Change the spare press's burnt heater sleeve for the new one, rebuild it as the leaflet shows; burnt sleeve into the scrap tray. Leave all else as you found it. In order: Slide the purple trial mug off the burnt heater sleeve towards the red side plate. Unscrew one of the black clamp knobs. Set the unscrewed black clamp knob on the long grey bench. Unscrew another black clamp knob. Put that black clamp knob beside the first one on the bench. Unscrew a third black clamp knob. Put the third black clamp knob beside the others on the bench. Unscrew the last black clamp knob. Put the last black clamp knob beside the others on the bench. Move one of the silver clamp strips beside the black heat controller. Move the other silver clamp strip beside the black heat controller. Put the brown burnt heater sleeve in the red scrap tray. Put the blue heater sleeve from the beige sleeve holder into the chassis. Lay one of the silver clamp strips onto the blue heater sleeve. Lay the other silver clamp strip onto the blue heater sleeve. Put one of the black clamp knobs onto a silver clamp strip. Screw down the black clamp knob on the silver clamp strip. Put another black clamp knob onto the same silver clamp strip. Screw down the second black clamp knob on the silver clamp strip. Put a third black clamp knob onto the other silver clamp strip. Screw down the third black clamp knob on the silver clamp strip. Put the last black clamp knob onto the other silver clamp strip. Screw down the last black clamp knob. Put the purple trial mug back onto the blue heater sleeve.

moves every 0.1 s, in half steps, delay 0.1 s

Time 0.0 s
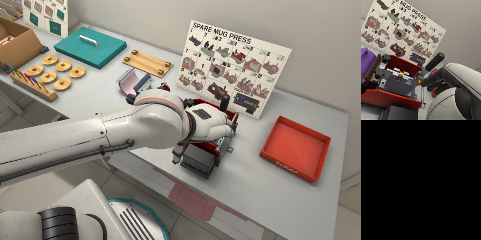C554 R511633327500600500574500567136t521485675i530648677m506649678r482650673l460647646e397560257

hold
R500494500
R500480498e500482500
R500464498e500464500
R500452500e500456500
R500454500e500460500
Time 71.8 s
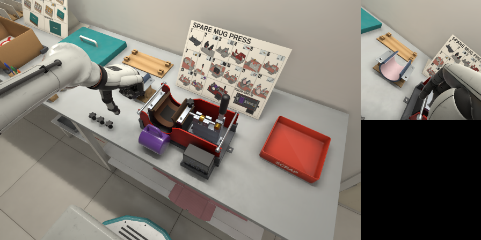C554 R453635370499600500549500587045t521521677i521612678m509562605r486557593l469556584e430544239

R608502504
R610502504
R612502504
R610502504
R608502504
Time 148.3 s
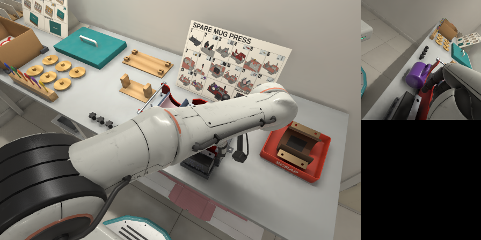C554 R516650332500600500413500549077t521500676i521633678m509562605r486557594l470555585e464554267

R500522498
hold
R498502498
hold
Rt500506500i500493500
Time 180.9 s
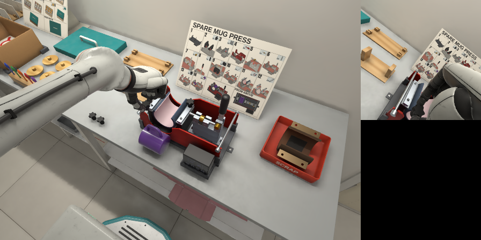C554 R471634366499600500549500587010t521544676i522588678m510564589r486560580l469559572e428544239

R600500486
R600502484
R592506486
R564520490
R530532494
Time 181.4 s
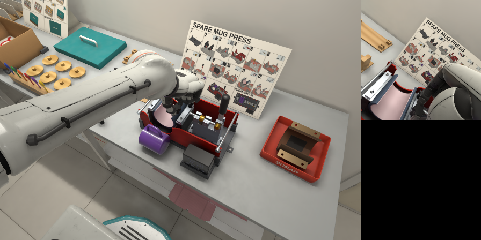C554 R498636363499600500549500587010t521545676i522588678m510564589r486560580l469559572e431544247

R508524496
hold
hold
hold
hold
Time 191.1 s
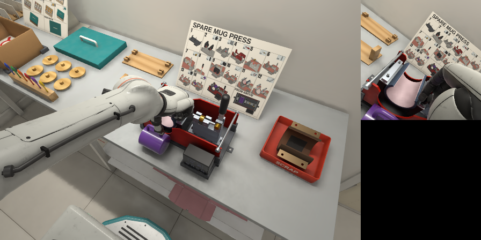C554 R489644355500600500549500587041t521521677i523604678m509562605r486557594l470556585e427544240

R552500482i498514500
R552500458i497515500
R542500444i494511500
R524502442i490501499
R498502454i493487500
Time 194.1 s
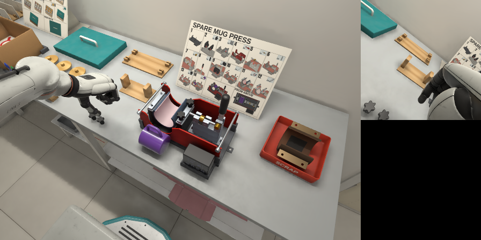C554 R423651376501600500549500587025t521534677i521599678m509562605r486557594l470556584e429544251

R456560512
R472538506
R490516502
R500502498
hold
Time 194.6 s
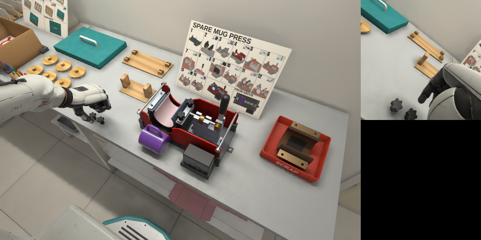C554 R412665379500600500549500587025t521534677i521599678m509562605r486557594l470556584e425546263

R502498498
hold
hold
R504498498
hold
hold
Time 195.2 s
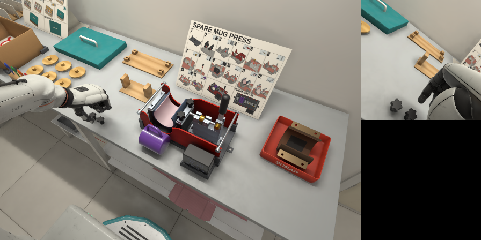C554 R412665379500600500549500587025t521534677i521599678m509562605r486557594l470556584e425546262

hold
R502516498500492500500
R502534498500486500500
R502542498500490500500
R500536498
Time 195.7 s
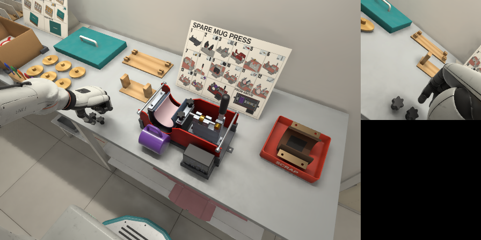C554 R412668379500600500544500590025t521534677i521599678m509562605r486557594l470556584e425546264

R500518498
R502504498
hold
Rt500504500i500499500
Rt500510500i500493501
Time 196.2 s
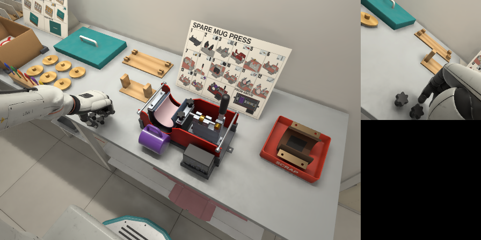C554 R412673379500600500543500590025t521534677i521599678m509562605r486557594l470556584e424547266

R500498498t500513500i500489501
Rt500512500i500488500
Rt500503500i500497499
Rt500506498i501492497m500500499r500500498l501500499
Rt501513495i502485495m500500495r500500496l501500496
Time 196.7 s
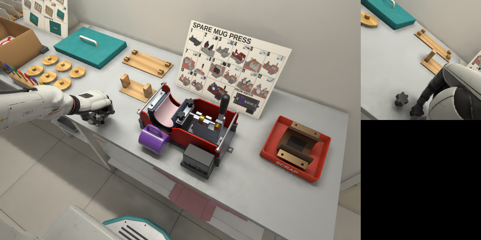C554 R412673379500600500543500590011t521544678i521591679m509562605r486557594l470556584e424547266

Rt502519493i503481494r500500496
R502496498t502518494m500500495r500500496l501501496
R502482498t502518495m500500495r500500496l501501496
R500466498r500500496
R500458500m500500496r500501496l500501497
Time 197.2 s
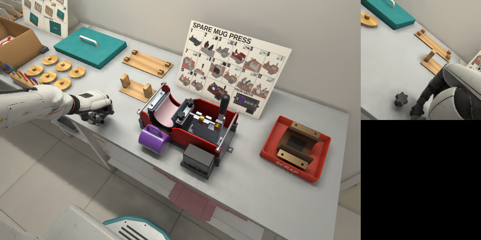C554 R412672379500600500543500590009t521545676i522589678m509562599r486557588l470556579e425547265

R500460500m500500496r500501496l500501497
R502476498
R502490498m500500496r499501496l500501497
Rm500501496
hold
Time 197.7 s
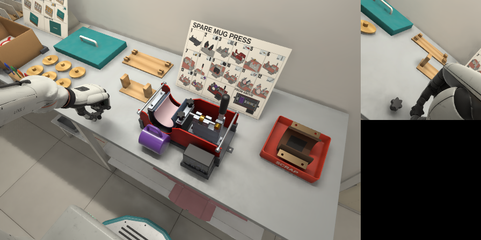C554 R412665379500600500543500590009t521545676i522589678m510562593r486558583l470558575e426546261

Rm500502498r500502498l500501499
hold
R504486498
R512464496500502500500
R520436494500504500500
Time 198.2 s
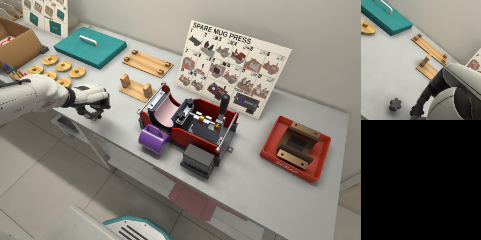C554 R413663379500600500543500590010t521545676i522589678m510564589r486560580l469559573e426546261

R526414494500506500500
R534402496500506500500
R546404498498506500500
R562422504498506500500
R582444514
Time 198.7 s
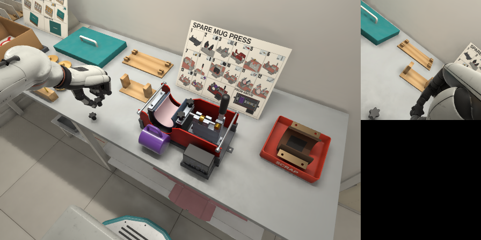C554 R422640378500600501548500588010t521545676i522589678m510564589r486560580l469559573e429544250

R596468522
R600486526
R600496526
R604498528502502498500
R602498528
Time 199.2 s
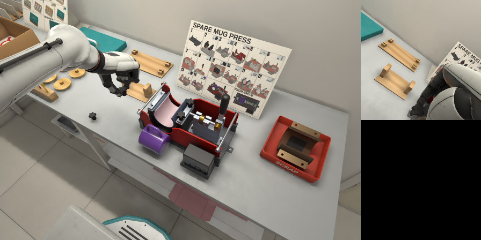C554 R448634385499600499549501587010t521545676i522589678m510564589r486560580l469559573e430544252

R602498528
R600500526
R600502526
R580512520
R548528512
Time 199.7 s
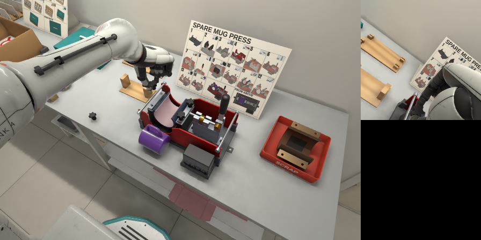C554 R475635393499600499549501587010t521545676i522589678m510564589r486560580l469559573e435546263

R518528504
R504516498
hold
hold
hold
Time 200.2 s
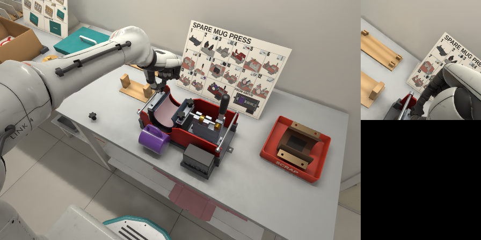C554 R479640394500600500549500587010t521545676i522589678m510564589r486560580l469559573e437547267

hold
R498498498
hold
R498498498
hold
hold
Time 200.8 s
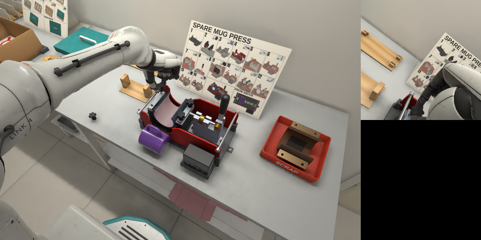C554 R479640394500600500549500587010t521545676i522589678m510564589r486560580l469559573e437547267

hold
R500500496
R500504496
R502506498
R502510498
R500510498
R500510498
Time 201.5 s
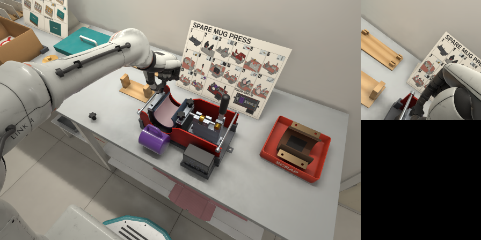C554 R479641394500600500549500587010t521545676i522589678m510564589r486560580l469559573e437547267

R500508498
R500506498
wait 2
Rt501509498i501491498
Rt500499500i500499500
Ri500501500
Rt500499500i500502500
Rt500499500i500502500
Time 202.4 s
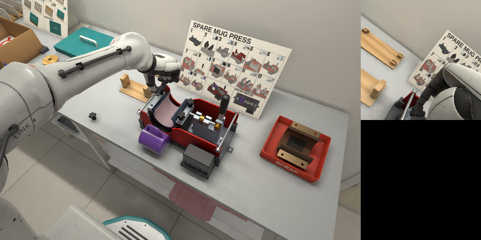C554 R479643394500600500549500587013t521543676i522590678m510564589r486560580l469559573e437547268

Rt500498500i500503500
Rt501491500i500507500m500497504r500500504l501498503
Ri500506500m500499505r500498505l500498504
Rt500494500m499498510r500496506l501497508
Rt500499500m499499510r500498507l500499505
R496498490t500496500i500504500m499499509l501500505
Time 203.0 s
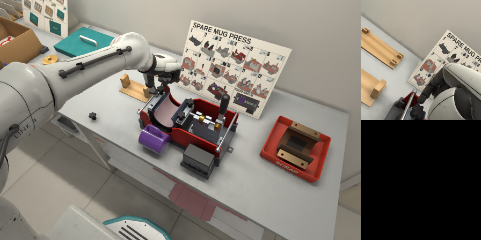C554 R479644394500600500549500587025t522534677i522598678m509563595r486558585l469557577e437547268

R492496480t500492500i500508500m500500506r500500506l501500502
R488496474t500495500i500504500r500500503l501500502
R486498474t500492500i500507500r500500503l500500502
R494500466t500492500i500508500r500500502l500500502
R508500452i500505499l500499502
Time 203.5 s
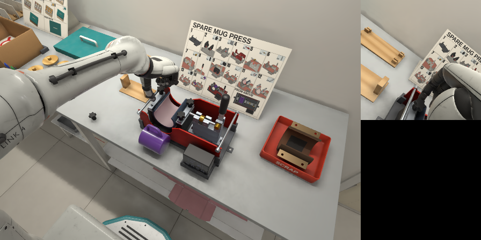C554 R477643390500600501549499587036t521528677i521609678m509561605r486557592l470557582e436546264

R510500444
R496500450i500494500
R478500470i500492500
R462498494i501492500l501500500
R458498516i501493500
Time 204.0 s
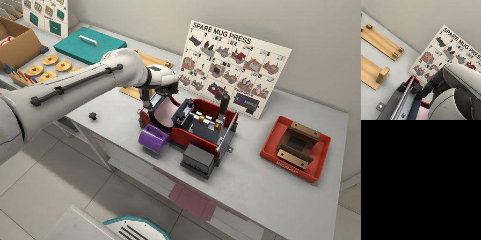C554 R476643379500600501550499587047t521521677i520616678m509561605r486557594l469556584e433545254

R462500538i503497500
R478502546i502504501
R502504544i501510501
R524502528i500512501
R540502504i499513501
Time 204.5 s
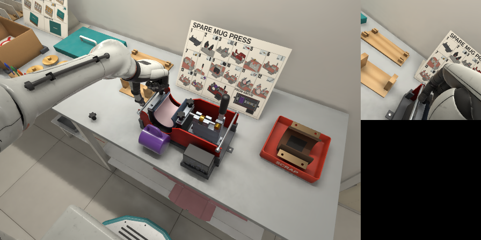C554 R469643387500600500550500587040t522521677i523603677m509561605r486557594l470556584e434545260

R546500480i498511501
R546500458i498507501
R526500450i497497500
R498500454i498492500
R478498472i498490499
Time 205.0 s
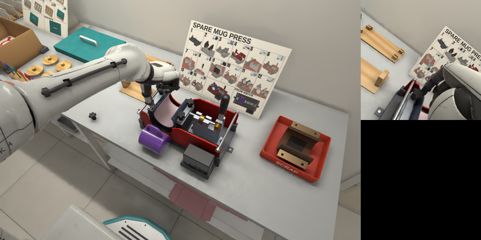C554 R478644382500600501549500587050t521521677i522623679m509561605r486557594l470556584e435545258

R464498494i500489499
R460498516i501491500
R460498538i502495500
R476502548i502503501
R500504546i501510501
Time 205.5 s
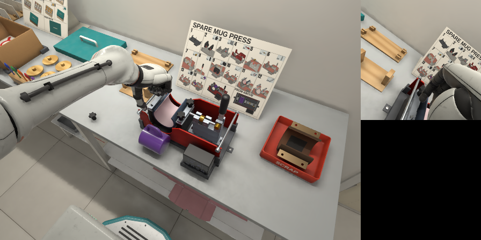C554 R470643381500600501551499586040t521520677i521601677m509561605r486557594l470556584e433545255

R524504528i500513501
R542500504i499513501
R546500480i498511501
R546500458i497507500
R524500450i497497500
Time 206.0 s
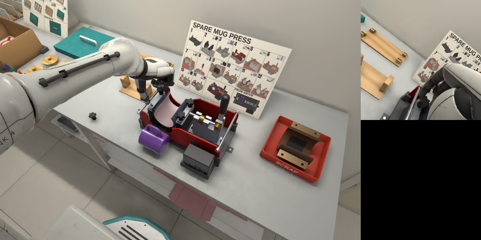C554 R474644387500600500548500588049t521521677i523620678m509561605r486557594l470556584e435546261

R500500454i498493500
R478500472i499491500
R464498494i501490500
R458498516i502491500
R460500536i503495500
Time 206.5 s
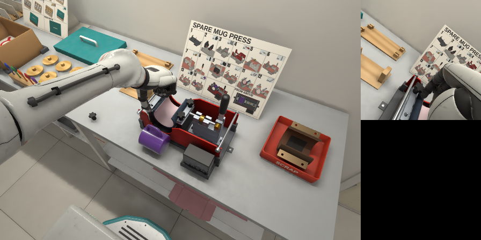C554 R475644379500600501550499586046t521520677i519613678m509561605r486557594l470556584e433545254

R476500548i502503500
R502502546i501509501
R524502528i500512501
R542502504i499513501
R546500480i498512500
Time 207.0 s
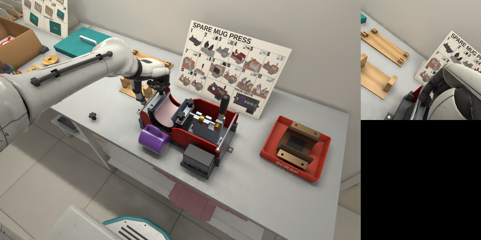C554 R470644388500600500549500587041t522521677i523605678m509561605r486557594l470556584e434546261

R546500458i498508500
R526500450i497497500
R498500454i498492500
R478500470i498490500
R464498492i500490500
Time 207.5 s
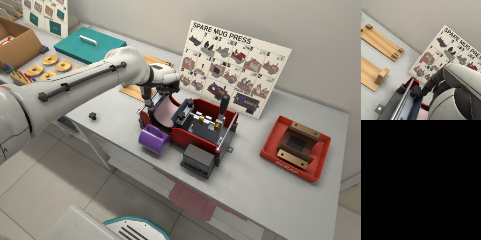C554 R477644380500600501549499587050t521520677i520621678m509561605r486557594l470556584e434545256

R460498516i502491500
R460500538i503495500
R476500548i502503500
R500504546i501509501
R524502528i500512501
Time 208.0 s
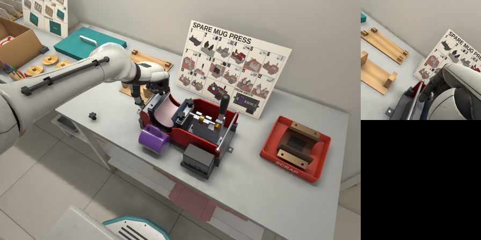C554 R469644384500600501550499587040t522521677i522601677m509561605r486557594l470556584e433545258

R542500506i499513501
R548498482i498511501
R548500458i497507500
R526500446i497497500
R500500448i498493500
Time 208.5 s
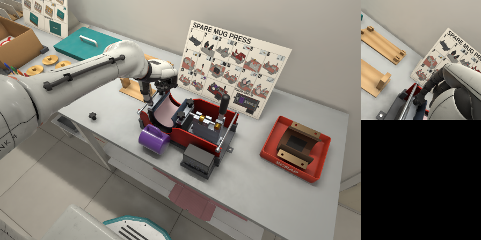C554 R477644385500600500549500587050t522521677i522622678m509561605r486557594l470556584e435546260

R476498468i499493500
R460498494i500495500
R456500520i501496500
R460500542i503499500
R476502554
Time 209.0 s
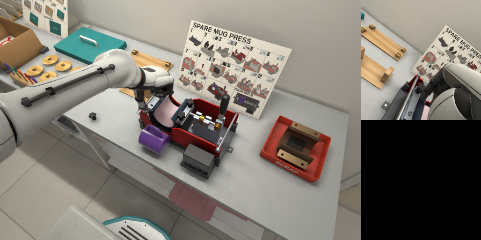C554 R472644379500600501550499586043t521520677i519607678m509561605r486557594l470556584e433545254

R500504552i502511501
R526502532i500511501
R546498504i499511500
R548498478
R544498456
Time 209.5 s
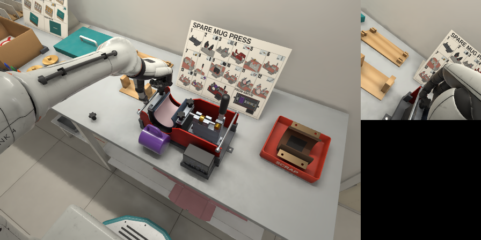C554 R472644389500600500549500587046t522521677i524615678m509561605r486557594l470556584e435546263

R524498448i498496500
R498500448i499492500
R486498464i499493500
R490498478i500493500
R496498490
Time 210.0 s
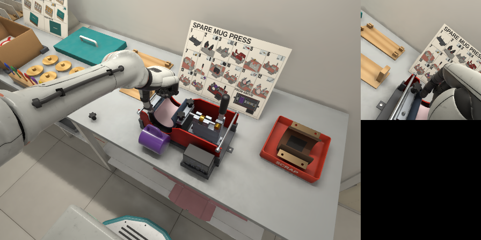C554 R477644378500600501549499587047t521520677i521615678m509561605r486557594l470556584e433545254

Ri501499500
hold
hold
R498474498
R488454496t500503500i500498500
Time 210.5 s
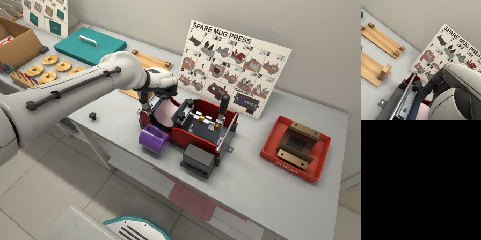C554 R476644377500600500549500587045t521521677i522612678m509561605r486557594l470556584e433544253

R456454494t500508500i500492500
R422474490t500512500i500488500
R402488488t500501500i500499500
R398496486t500505499i500496499m500500499r500500499l500500499
R396502488t500501500i500499500m500500501r499500500l500500501
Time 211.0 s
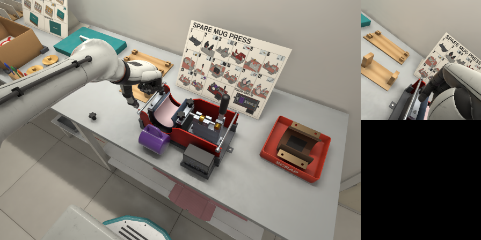C554 R461636375500600501550499587031t521530677i522603678m509561605r486557594l470556584e430544245

R400508492t500504500
R402518498t500503501i500497501r500500501l500500501
R402532504t500499500i499500500
R408546514t500507499i500493499m500501498r500501498l501500498
R416554520t500502500i500498500m500501500r500501500l501500500
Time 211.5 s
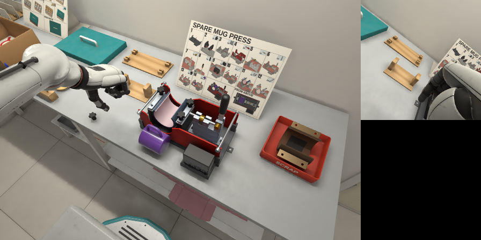C554 R434639374501600501550499587028t521532677i522601678m509561606r486557594l470556585e430544244

R424560524t500506499i500494499m500500499r500500499l500500499
R424564526t501511498i501489498m500500496r500500496l500501497
R426566526t500498500i500501500m500500501r500500501l500500501
R430562524r500500501l501500501
R442550522r500500503
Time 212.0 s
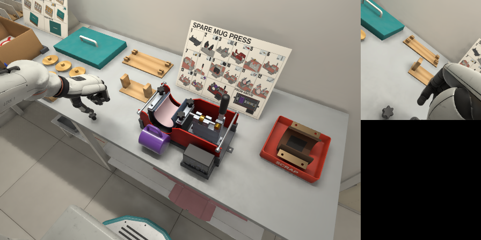C554 R412656381501600500550500587014t522542675i522592676m509562602r486557591l470556582e425546261

R456538516
R478518508
hold
hold
hold
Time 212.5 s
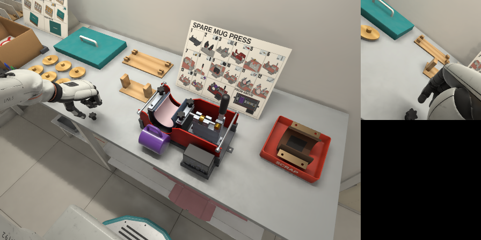C554 R402665385500600500549500587026t521534676i522599678m509562606r486557594l470556584e421548269

hold
hold
R502498498
hold
R502498498
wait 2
R502518498500496500500
R502536496500494500500
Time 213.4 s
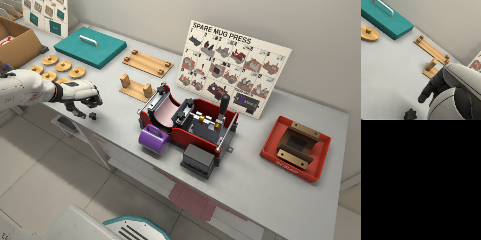C554 R402665385500600500549500587026t521534676i522599678m509562606r486557594l470556584e421548269

R502540498
R502532500
R502520498500500500500
hold
hold
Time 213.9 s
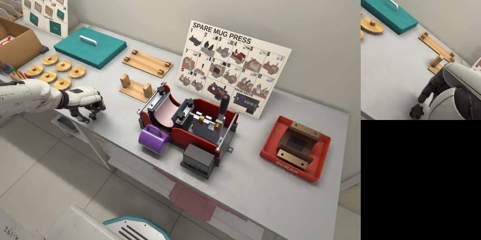C554 R402674385500600500547500588026t521534676i522599678m509562606r486557594l470556584e420549273

Rt500503500i499499500
Rt500508500i499493500
Rt500512500i500490500
Rt500511500i501489500
Rt500510500i501489500
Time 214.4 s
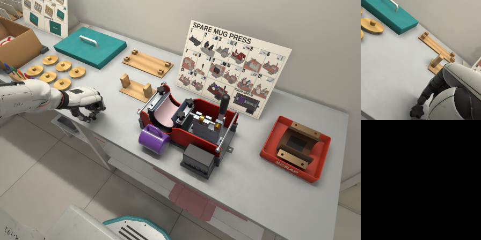C554 R402674385500600500547500588013t521542676i522592678m509562606r486557594l470556584e420549273

Rt500501499i500497499
Rt501507497i501491497m500500496r500501496l500500497
Rt502514494i503485494m500499495r500500496l500500496
R500496498t502517495m500499495r500500496l501500496
R500482498t501518495i502484495m500500495r500500496l501501496
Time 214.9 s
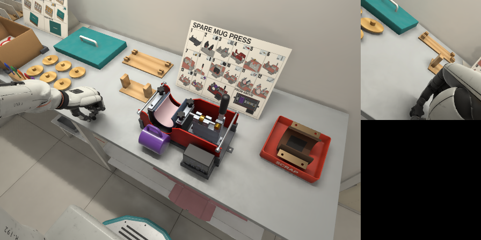C554 R402674385500600500547500588010t522544676i522588677m509562602r486557590l470556581e420549273

R502466498m500500495r500500496
R502458498r500501496l501501497
R500460498m500500496r500501496l500501497
R500474500m500500496r499501496l500501497
hold
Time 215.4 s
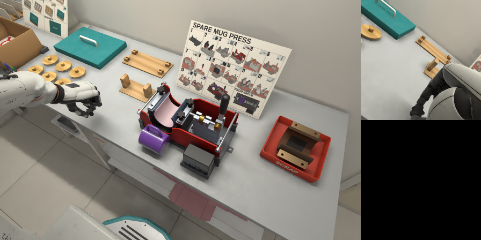C554 R402665384500600500547500588009t521545676i522589677m510562595r486558585l470558576e421548269

Rt502517496m500500496r499501496l500501497
hold
R502494498m500501497r500502498l500501498
R508474496
R516450496m499502498r500502499
